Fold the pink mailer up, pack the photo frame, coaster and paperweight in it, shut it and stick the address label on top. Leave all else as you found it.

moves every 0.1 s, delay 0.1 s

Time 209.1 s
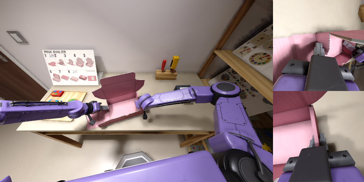C550 R505649343485587548595499531013e595577310 L453642334542577548587450504000e392538268

L520503505496485511500
L518504510498488512500
L515503514499492512500
L512503517500495512500
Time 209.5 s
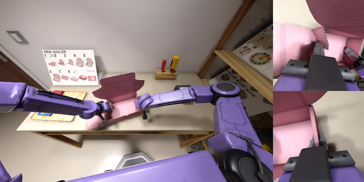C550 R505649343485587548595499531013e594577310 L459643336521584551590464523000e415528278

L508502518500497512500
L505502517500499511500
L504500515500499509500
L502500511500500505500
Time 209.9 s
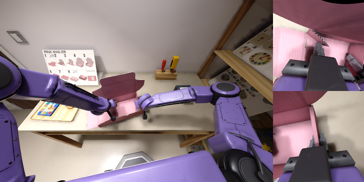C550 R505649343485587548595499531013e594577310 L463644341507586551594477526000e436525280

hold
hold
hold
L499496494500500496500
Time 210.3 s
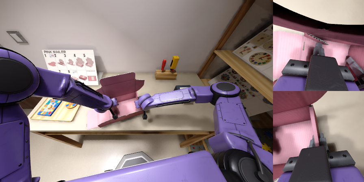C550 R505649343485587548595499531013e595577310 L463644343504586551594480526000e439524280

L498490486499501493500
L495483480497501491500
L493478480494502491500
L490471481489504494500
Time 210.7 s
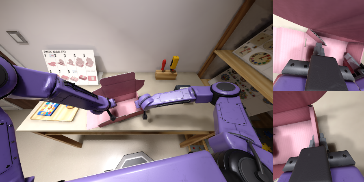C550 R505649343485587548595499531013e595577310 L462639337511586550593473526000e428520274

L486467481485505497500
L483471477483505499500
L483480470482504500500
L485490460482504499500
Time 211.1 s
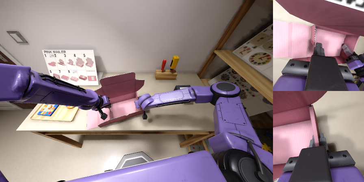C550 R504649343485587548595499531013e594577310 L457628329518593534593473525000e439510261

L489495452483504499500
L492500449484505497500
L495505451484504497500
L499513457485504496500
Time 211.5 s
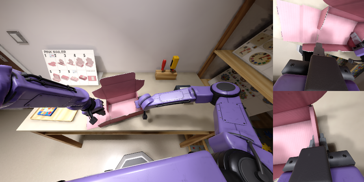C550 R505649343485587548595499531013e594577310 L454627312521597514594476525000e440506254

L503521465488503497500
L505528476492502498500
L505532487
L503531496
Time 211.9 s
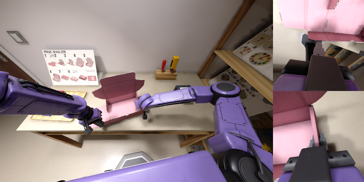C550 R505649343485587548595499531013e595577310 L455635299524597500594476525000e437509260

L500527501
L499518502
hold
hold
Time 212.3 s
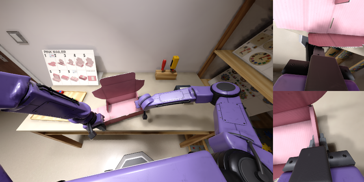C550 R505649343485587548595499531013e595577310 L455643298524597499594476525000e434514267

hold
hold
hold
hold
Le489501500
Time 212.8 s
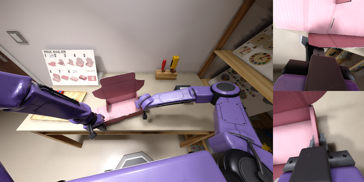C550 R505649343485587548595499531013e594577310 L455643299524597499594477525000e434513267

Le480502499
Le475503499
L499501502e476504499
Le477504498
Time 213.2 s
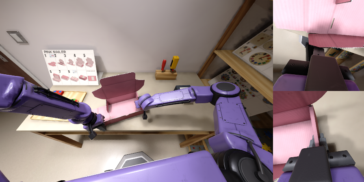C550 R505649343485587548595499531013e595577310 L455644299524597500594476525000e426514267

Le478505498
Le479505498
L497500503e482505498
L492500506
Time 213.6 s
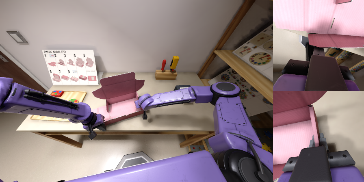C550 R505649343485587548595499531013e594577310 L455643299524597500594476525000e418516266

L488500510
L486500514500500501500
R500512502 L486500517
R501511502 L488500520501500501500
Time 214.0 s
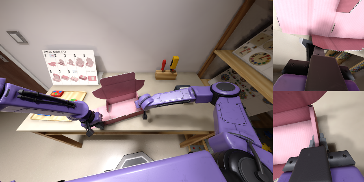C550 R505649343486587548595499531013e594577310 L450643303524597500594477525000e415517266

L493500523501500501500
R501510502 L499501527501499502500
L506501528501499502500
R500509502 L512502529501499502500
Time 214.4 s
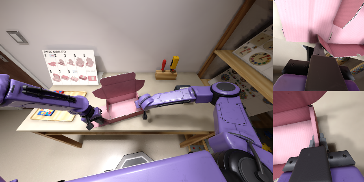C550 R505649343486587548595499531013e595577310 L450643311522598501594478525000e417519269

L515502528502500502500
R500508502 L517502527502500502500
L517501525501500503500
R500507502 L519501521501499504500
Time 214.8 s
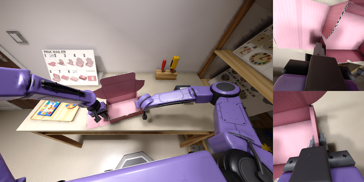C550 R505649343486587548595499531013e594577310 L455643320519598503595481525000e424521274

L521500515501499505500
R500507502503500500500 L522500507501499505500
R500506503 L521501500500500505500
L519502495500500504500e522498499
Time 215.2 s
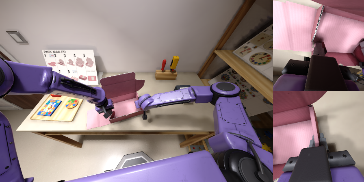C550 R505649342486587548595499531013e594577310 L463644324512599504596487525000e436521275

L517503492500500503500
L514503491500500502500
R500505503 L510503492
L505502495
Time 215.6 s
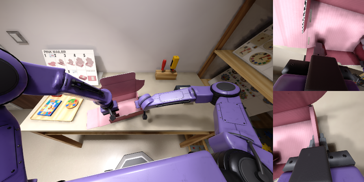C550 R505649343486587548595499531013e594577310 L469644320509600504596490525000e442520275

hold
hold
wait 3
L500500499
hold
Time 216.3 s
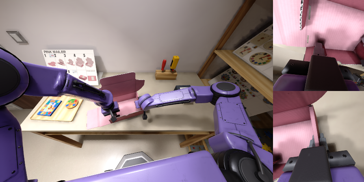C550 R505649342486587548595499531013e594577310 L469644320509600504596490525000e442520274

hold
hold
hold
R500504502 L498499504
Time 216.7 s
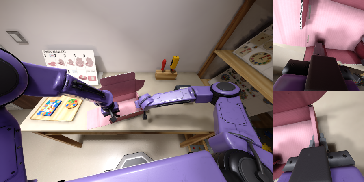C550 R505649342486587548595499531013e594577310 L469644319509600504596490525000e442519274

L496497507
R500503502 L494494509500500499500
R501502502 L492492509500500498500
L491490509500500497500
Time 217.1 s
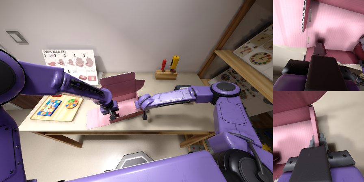C550 R505649342486586548595499531013e595577309 L467642322510599504596489525000e440519274

R501501503 L490488508500500497500
L491484506501500496500
R501501502 L490479505502500495500
L488475503502500494500
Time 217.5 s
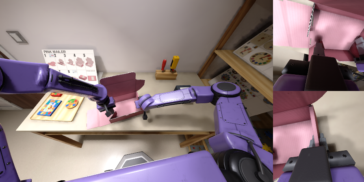C550 R505649342485586549595499531013e595577309 L464636324515599505595484525000e432517271

L485474503503500493500
L481479501503500491500
L475486498503500489500
L464492493504500487500
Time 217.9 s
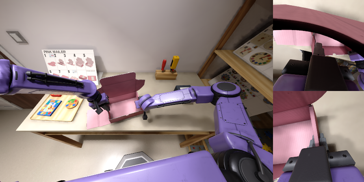C550 R505648342485586549595499531013e595577309 L457627324526596509593473524000e418515264

L455496487504500486500
L450499484505500485500e428524459
R501501501501500501500 L449502482504500485500
L450505483504500486500
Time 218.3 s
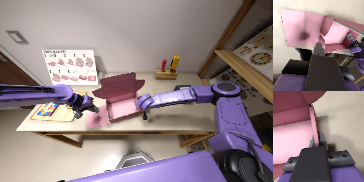C550 R505648342485586549595499531013e595577309 L439626319543589515586454522000e393523250

R501501500500500502500 L451509483504500487500
R501501500500501503500 L457512485504500487500
R501501500500501503500 L463515486504500487500
R501501501500500503500 L469520489503500489500
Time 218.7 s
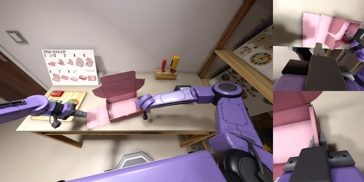C550 R505648342483586548595502530013e596577308 L422629313558579519577439519000e377537235

R500501501500500503500 L473523491503500491500
R501501501500500503500 L479525494502500492500
R501502501500500503500 L483525496502500493500e487536491
R501502501500500503500 L489523498502500494500
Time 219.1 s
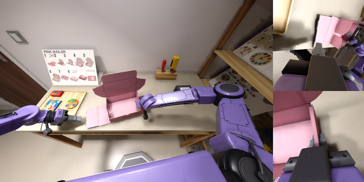C550 R505648342481586548595505530013e598577308 L413637310567571522569429517000e370551230

R500502502500500503500 L494520500501499496500
R500501502501500503500 L499516501
R500501502501500503500 L502513502500500499500
R500502501500500503500 L504511502
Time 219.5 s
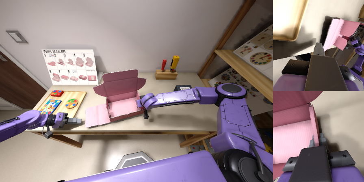C550 R505648343478586547595508530013e599577307 L412643310570568523566427516000e368558230

L505509502
L504505501
hold
hold
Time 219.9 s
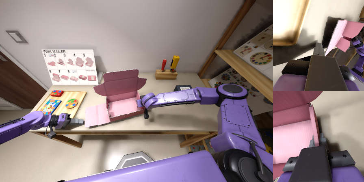C550 R505648343477586546595509530013e599577307 L413645310570568522566426516000e368559231

hold
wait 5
L508500502
L515499504
L518499505
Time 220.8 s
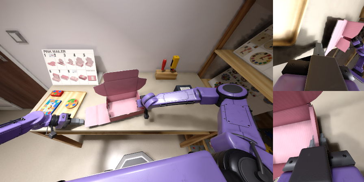C550 R506648343477586546595509530013e600577307 L416645311570568522566426516000e368559232

L516498506
L514495505
L512490504
R500502501502500499500 L509485503
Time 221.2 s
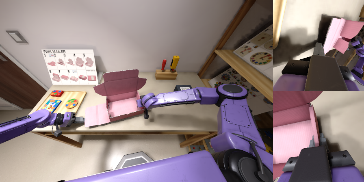C550 R506648343477586546595509530013e600577307 L421644313570568522566427516000e369557234

R500501501503500497500 L508483503
R500502501503500495500 L509482504
R499502501503500495500 L512481504
R499502501503500496500 L514480505
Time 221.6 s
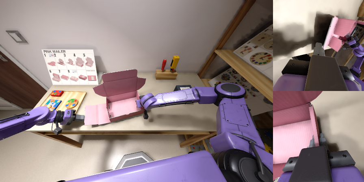C550 R506648343482586547595503530013e597576308 L425637314570568522566427516000e370553234

R499501501503500497500 L516480506
R499501501503500497500 L518482507
L520484508
R500503500502499499500 L522485508
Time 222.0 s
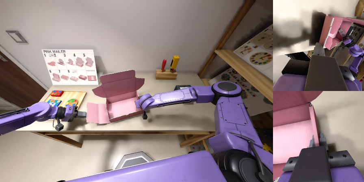C550 R505648343485586549595499530013e595576309 L431630316570568522566427516000e372548236

R500504500 L523486508
R500505500 L524486509
R500506500501500499500 L523487509
L523488508
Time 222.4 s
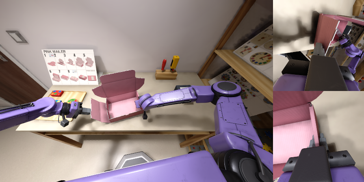C550 R505648343486586549595499530013e595576309 L439625319570568522566427516000e374544240

L524491507500500501500
L525493507500500502500
L526495508
L526498509499500501500
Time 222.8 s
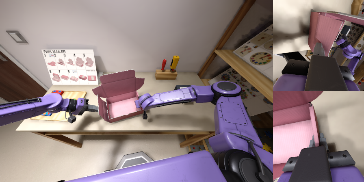C550 R505648343486586548595499531013e595576310 L448622322569569522567428516000e378540246

L524500509499500501516
L518503506499500502500
L511506504500500502518
L506509502
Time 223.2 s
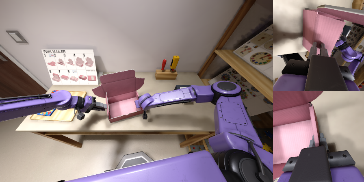C550 R505648343486586548595499530013e595576309 L455623324567571521569430517032e382538252

L504511502500499501511
L503513502500499502500
L504512504501498502507
L504512505502498503500
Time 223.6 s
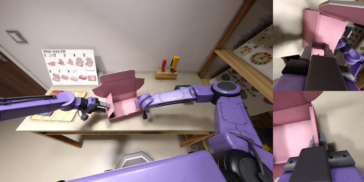C550 R505648343486587548595499530013e595576310 L457627325566572523570431517051e383539255

L505512506502498503505
L503512505501497504500
L501512504502497505503
L500511504502497506500
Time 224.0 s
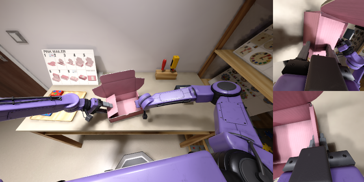C550 R505648343486587548595499530013e594576310 L458630326562574527572433518060e385538258

L501511504502497506500
hold
L500504502
hold
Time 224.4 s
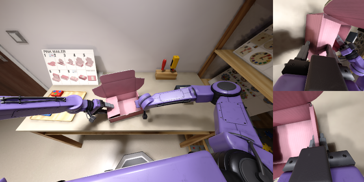C550 R505648343486587548595499530013e594576310 L459633327558576529575436519060e387537261

hold
L500502502500499502500
L500504504501498505500
L500505505501497508503
L499506507502497509500
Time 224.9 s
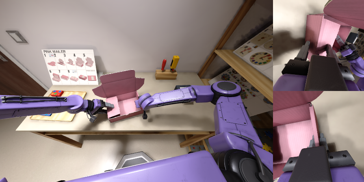C550 R505648343486587548595499530013e595576310 L459634328554578531577439519060e391534263

L499506507502496510493
L498506506502496511500
L498506504502496512495
L498507502502497512500
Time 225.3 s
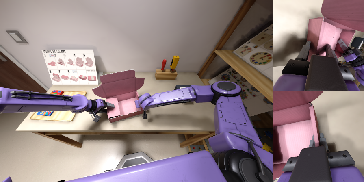C550 R505648343486587548595498530013e594576310 L459636330543584535583449522052e402527267

L499507502503497512495
L499507501502497513500
L499506501502497513495
L499506501502498513500
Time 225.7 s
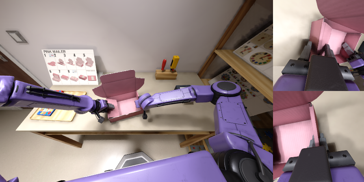C550 R505648343486587548595498530013e594576310 L458638330528588539589461524045e419520270

L499505502502498513494
L498505502502498513500
L498505503503498513495
L498506502503498513500
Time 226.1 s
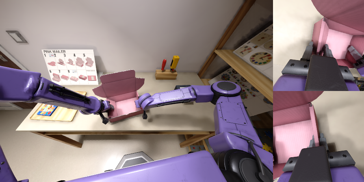C550 R505648343486587548595498530013e594576310 L458639331512590542594476525036e438516271

L499506502502499511500
Le525502502
L499503501e502501503
Le489500504
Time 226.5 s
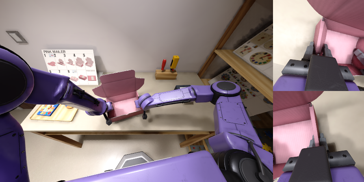C550 R505649343486587548595498530013e594576310 L457641331500590544596487526034e449517271

L499502501500500500500e485501503
Le483501503
Le481501504
Le477502504
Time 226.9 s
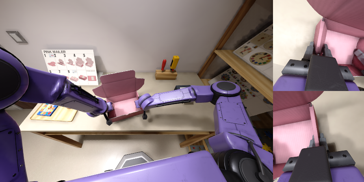C550 R505649343486587548595498530013e594576310 L458641331500589545596487526034e443517272

L499501500500500501495e474503505
L499502500501500504500
L499504501502500507493
L499506501503499510500
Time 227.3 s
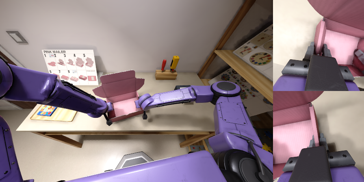C550 R506649343486587548595498530013e595576310 L457642331497589545596490526026e440518273

L500507501503499510493
L499507501504500509500
L498509500504500508500e511508507
L497509500
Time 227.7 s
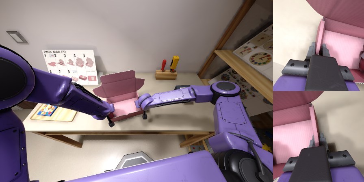C550 R505649343487587547595498530013e594576310 L457643331487586550597500526024e447520274

R499501501500500500500 L500500501498500498500e499498499
L500500501
hold
hold
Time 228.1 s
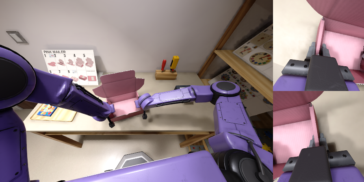C550 R505649343486587547595499530013e595576309 L457643331488586550596499526023e446519273

hold
hold
L499500499499500501504
L498501499499500502490
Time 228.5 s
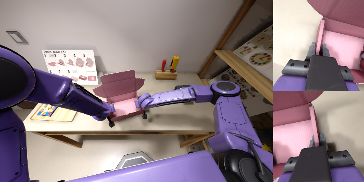C550 R505649343486587547595499530013e594576310 L457643331488586549596499526023e446519273

L498501499499500503500
L497502498499500504490e511501499
L497501499498500504500e508501499
L497502499498499504490
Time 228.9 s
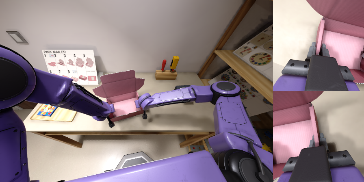C550 R505649343486587547595499530013e594576310 L456643331487586550597500526021e445519273

L497502499e508501500
L499501499499500503491e503501501
L499501499499500503491
hold
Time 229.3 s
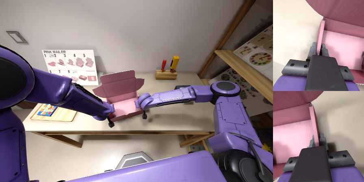C550 R505649343486587547595499530013e594576310 L456643331485586549597502526018e445519274

hold
hold
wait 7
L500502500499499502507
L500502501499499502515
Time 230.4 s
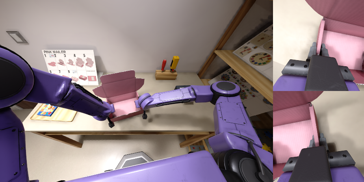C550 R505649343486587547595499530013e594576310 L456643331485586549597503526018e445519274

L501501501499500502509
L501501501499500501500
L500502501
L500504501
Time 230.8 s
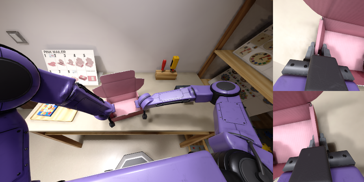C550 R505649343487587546595499530013e594576310 L456644331483586548596504526028e448520274

L500505501
L500506501
L500505501
L500504500500500500494
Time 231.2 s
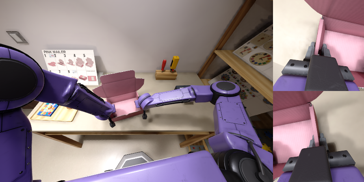C550 R505649343487588546595499530013e594576310 L456646331483586548596504526028e447521275

L499502500
L499501500500500500490
L498501500
L498502500500500500490
